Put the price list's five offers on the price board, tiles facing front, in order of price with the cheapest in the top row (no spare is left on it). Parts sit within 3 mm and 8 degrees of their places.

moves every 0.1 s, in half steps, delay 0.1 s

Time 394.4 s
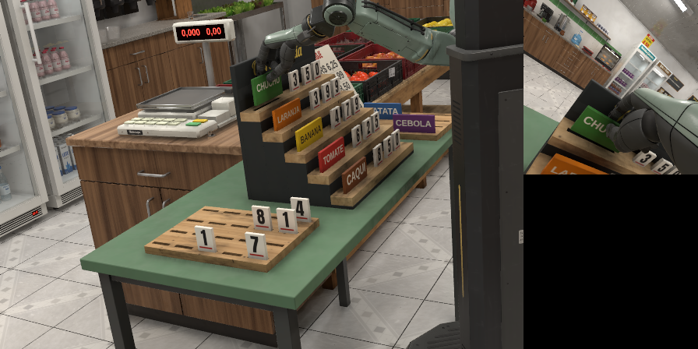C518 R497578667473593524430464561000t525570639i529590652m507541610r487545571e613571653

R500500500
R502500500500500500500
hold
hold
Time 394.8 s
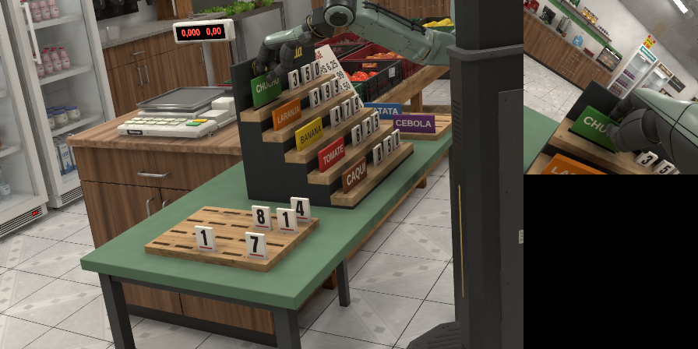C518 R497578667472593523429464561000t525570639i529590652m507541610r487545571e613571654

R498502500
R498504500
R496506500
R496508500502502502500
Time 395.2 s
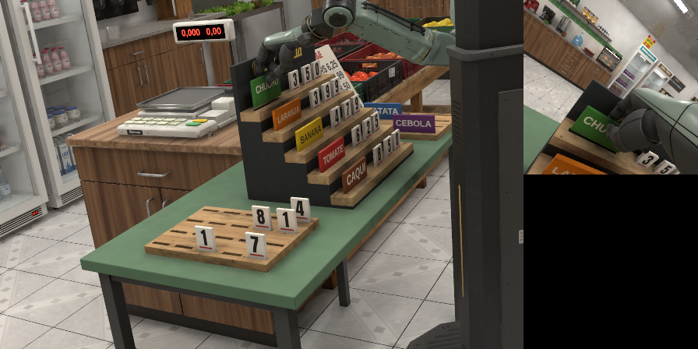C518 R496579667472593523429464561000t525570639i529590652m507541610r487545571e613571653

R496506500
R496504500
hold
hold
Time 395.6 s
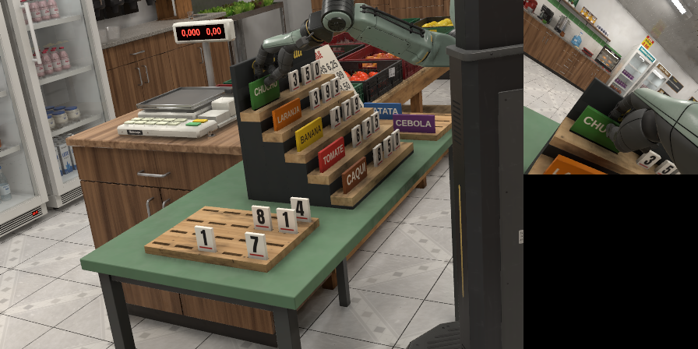C518 R495580667472593524430463561000t525570639i529590652m507541610r487545571e613571653

hold
R502498500
hold
R502500500
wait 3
R500500500500500498500
R500502502
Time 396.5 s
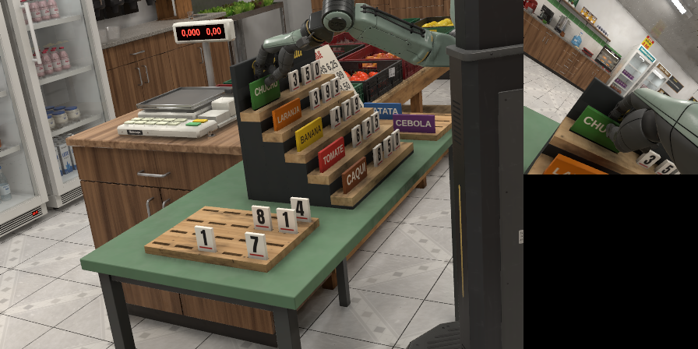C518 R495580667472593524430463561000t525570639i529590652m507541610r487545571e613571653

R500504502
R500504500
R500504500
R500506500
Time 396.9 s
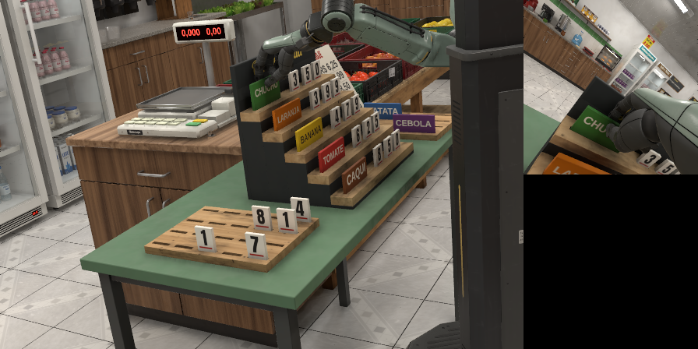C518 R495580667473593524430463561000t525570639i529590652m507541610r487545571e613571653

R500506500
R500502500498500500500
hold
hold
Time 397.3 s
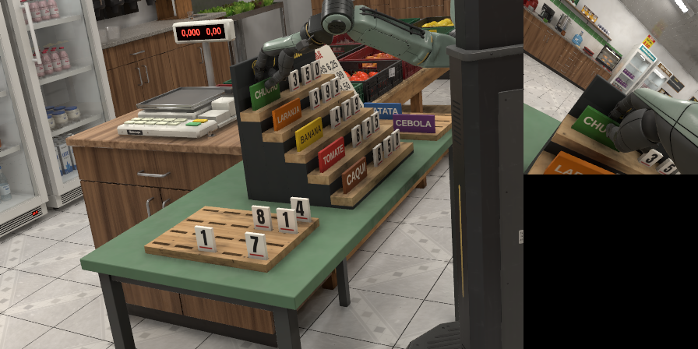C518 R495581667473593524430464561000t525570639i529590652m507541610r487545571e613571654

R502500500
hold
R500504500
R500506500
R500508500
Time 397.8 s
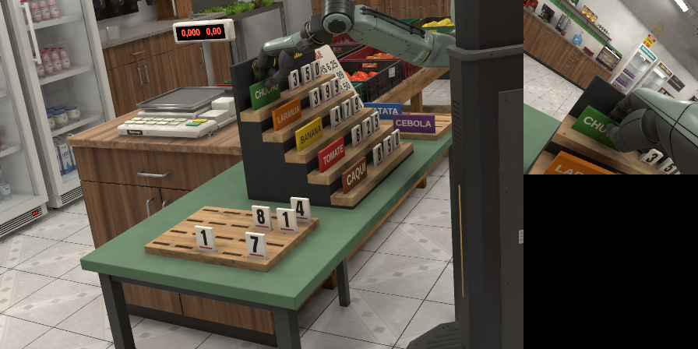C518 R495582667473593524430464561000t525570639i529590652m507541610r487545571e614571654

R500508500
R502508500
R502506500
R500502500
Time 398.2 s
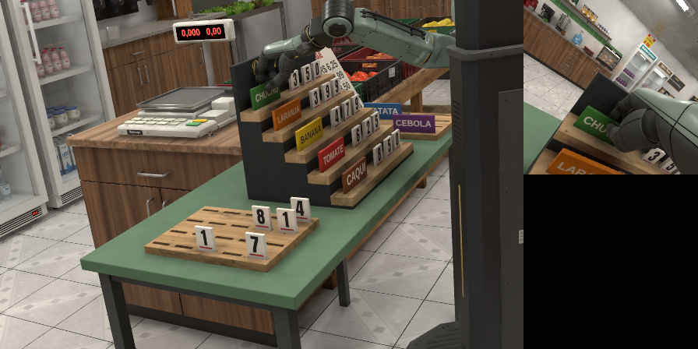C518 R496584667473593524430464562000t525570639i529590652m507541610r487545571e614571654

hold
hold
hold
Rt497485507i498503499
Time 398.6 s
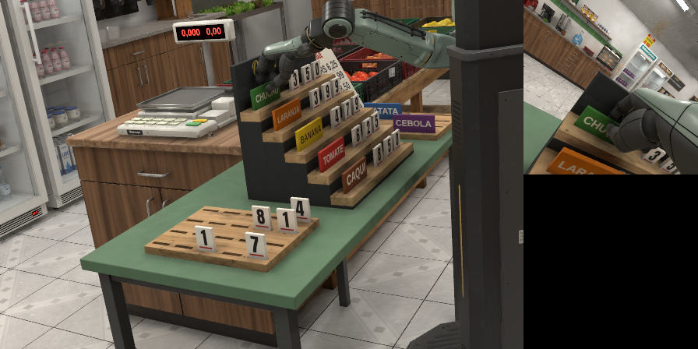C518 R495584667473593524430464561000t525570639i529590652m507541610r487545571e614571654

hold
Rt496484506i498503499
Rt496486505i499503499
Rt497492502i500503499
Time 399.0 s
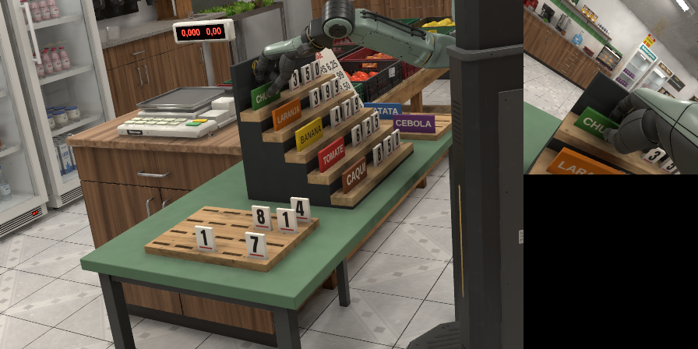C518 R495584667473593524430464561000t524559645i526593651m507540610r487545571e614571654

Rt497496501i501501499
Ri501499499
hold
Rt497497501i500499500
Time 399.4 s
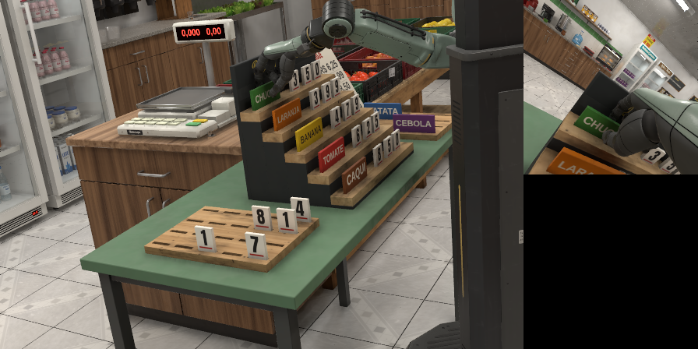C518 R495584667473593524430464561000t524556646i527593650m507540610r487545571e614571654

hold
hold
R500498500
R500494500
R500492500
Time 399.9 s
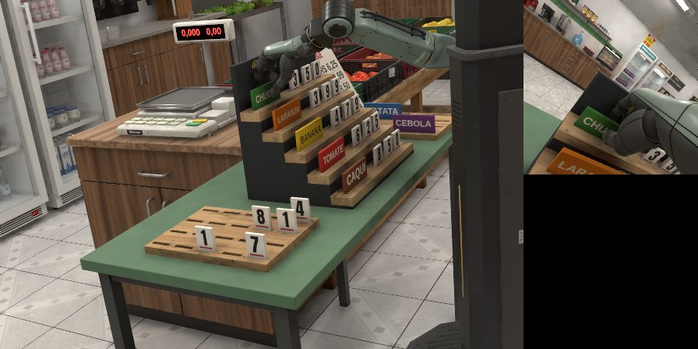C518 R495583667473593524430464561000t524556646i527593650m507540610r487545571e614571654

R500490500
R500488502
R500486502
R500488500
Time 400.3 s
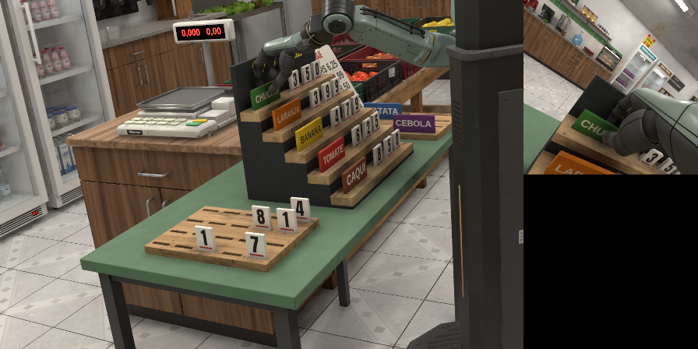C518 R495581667472593523430464561000t524556646i527593650m507540610r487545571e613571654

R500488500
R500488500
R500488500
R502488500
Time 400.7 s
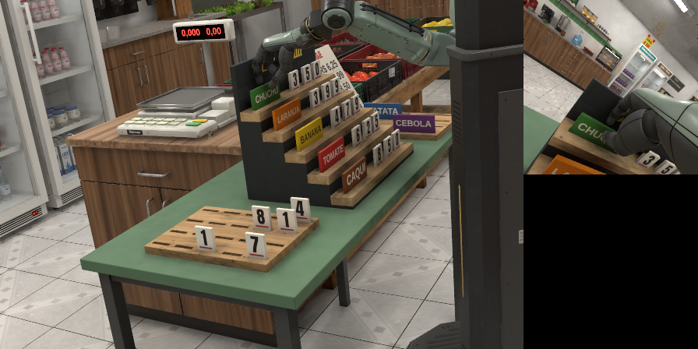C518 R495578667472593524430464561000t524556646i527593650m507540610r487545571e612571653

R504490498
R504490498
R504490498
R504490498
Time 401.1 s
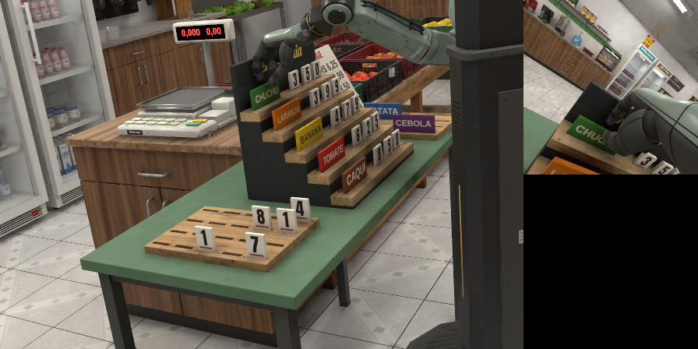C518 R496576667472593523430464561000t524556646i527593650m507540610r487545571e612571653

R506490497
R506490497
R506492497
R506492495
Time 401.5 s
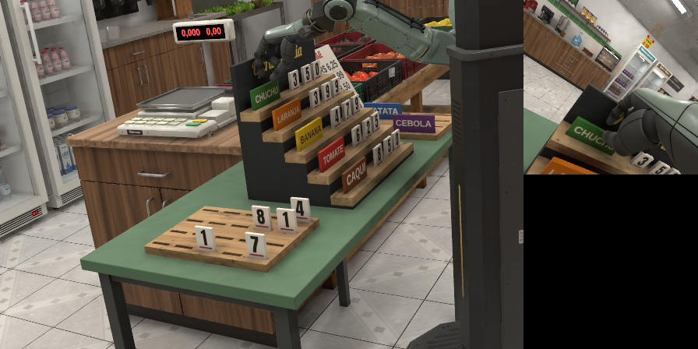C518 R497574666472593524430464561000t524556646i527593650m507540610r487545571e612571653

R506490495
R508490497
R508492497
R508494495
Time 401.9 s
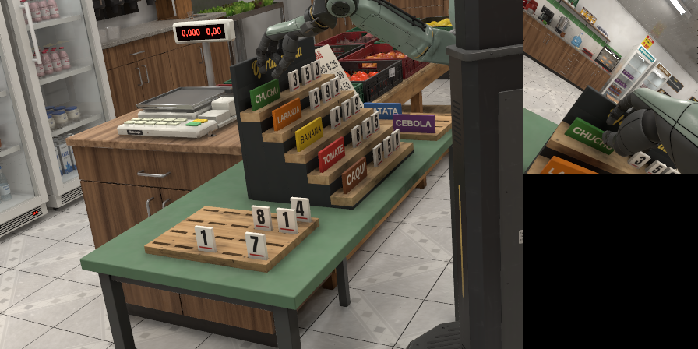C518 R499572665472593524430464561000t524556646i527593650m507540610r487545571e612571653

R508492495
R508492495
R506492495
R506492495
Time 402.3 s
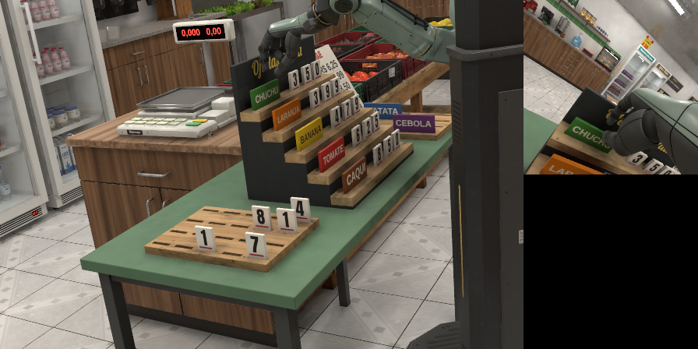C518 R500570664472593524430464561000t524556646i527593650m507540610r487545571e612571653

R508492495
R508492497
R508492497
R508492495
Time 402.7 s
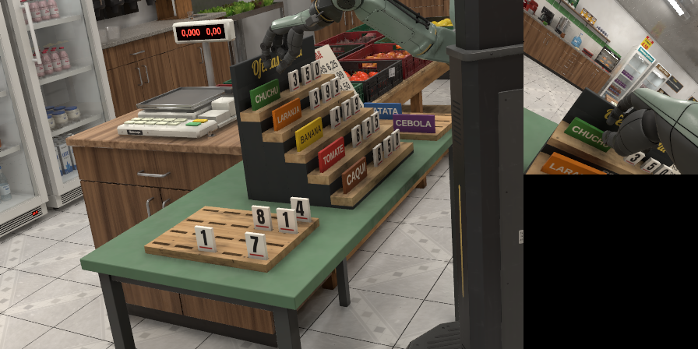C518 R502569664472593524430464561000t524556646i527593650m507540610r487545571e613571653

R508492495
R508492495
R506492495
R506492495
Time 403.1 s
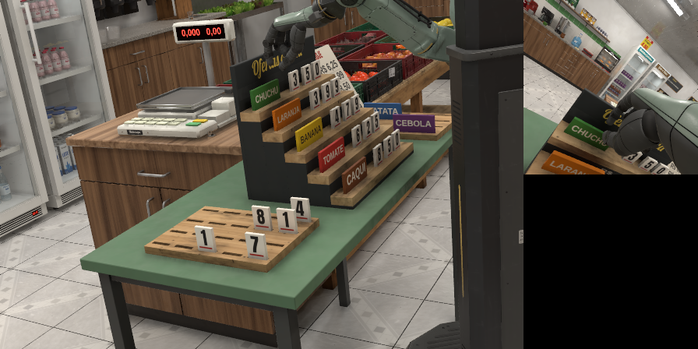C518 R504567662472593524430464561000t524556646i527593650m507540610r487545571e613571653

R506492497
R506492497
R506494497
R504496498
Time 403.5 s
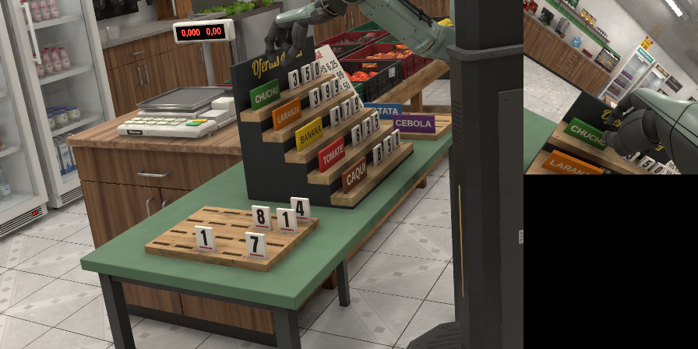C518 R505565662472593524430464561000t524556646i527593650m507540610r487545571e613571653

hold
hold
Rt497494501i501496500m500503504r500501502
R502498498t496476503i503487500m500537539r500502507
R504494498t496476503i503491500m501542539
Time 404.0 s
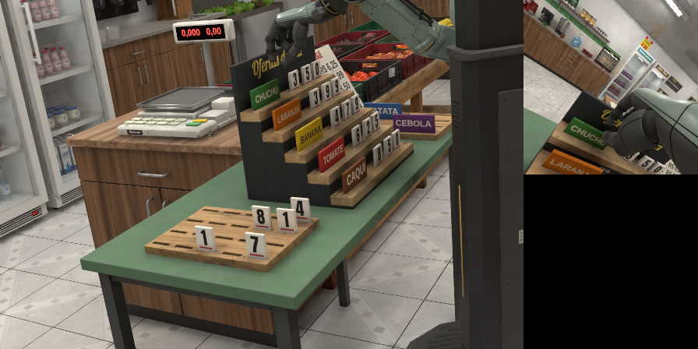C518 R505565662473593524430464561000t523550647i529588650m507546622r487546574e613571653

R506490495t496475502i502499500m501538527r500502505
R509486491t499483500i501508500m501523506r500501503
R511482489t499486500i500510500m501515502r500501502
R509478489t500488500i500511500m500514501
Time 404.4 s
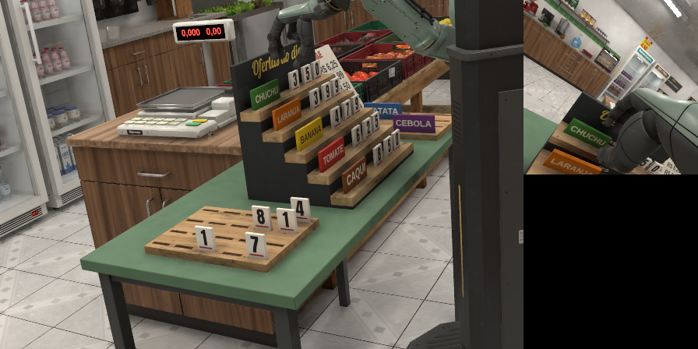C518 R507562660472593524430464561048t519523649i531590650m508590650r487548579e612571652

R509476487t500489500i500511500m500511500
R507476485t500489500i500511500m500511500
R504476483t500489500i500511500m500511500
R502476482t500488500i500511500m500511500
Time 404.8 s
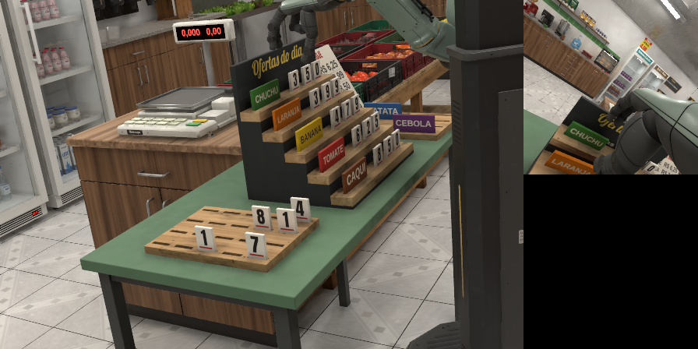C518 R508557657472593524430464561076t519509649i531604650m508604650r487548580e609571651

R502476484t500488500i500511500m500511500
R501478486t500489500i500510500m500511500
R499480486t500489500m500511500
R499484488t500490499i500509499m500511500
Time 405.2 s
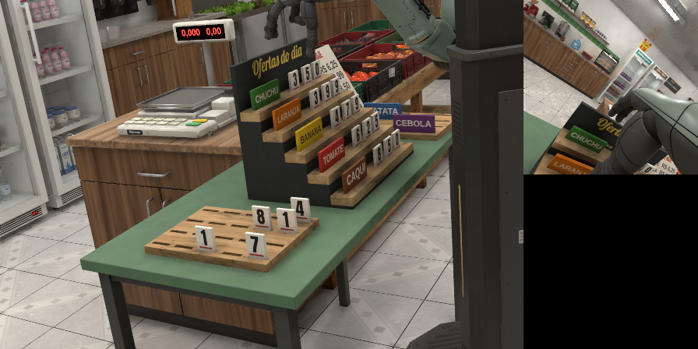C518 R509552653472593524430464561106t519493649i531618650m508619650r487548580e604570648

R499488492i500507499
R499492494i500505499
hold
R500498500
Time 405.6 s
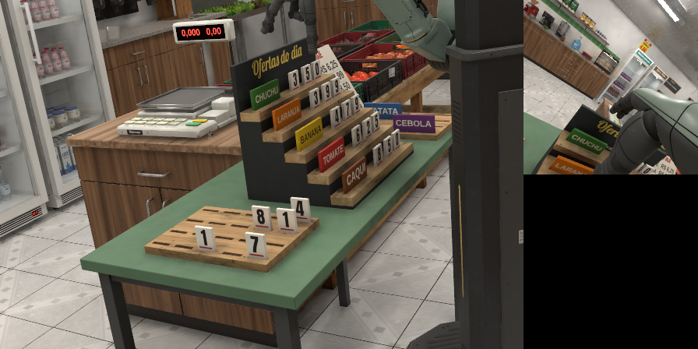C518 R508550652473593524430464561115t519488648i531625649m508626650r487548580e602570647

hold
hold
hold
hold
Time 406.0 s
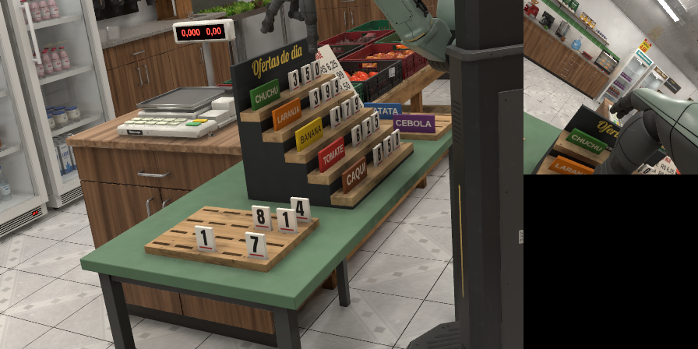C518 R508550652473593524430464561115t519487647i531625649m508626650r487548580e602569647

hold
hold
hold
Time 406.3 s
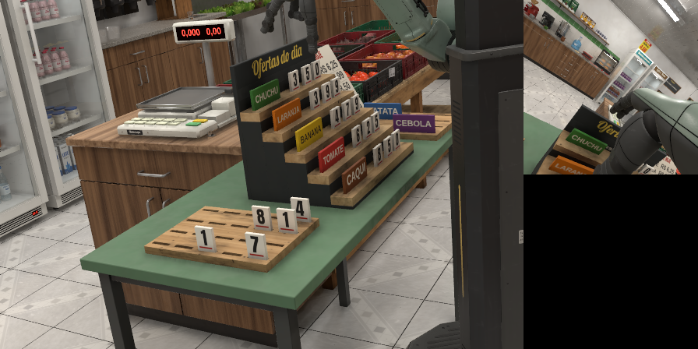C518 R508550652473593524430464561115t519487647i531625649m508626650r487548580e602569647

hold
hold
hold
hold
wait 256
done
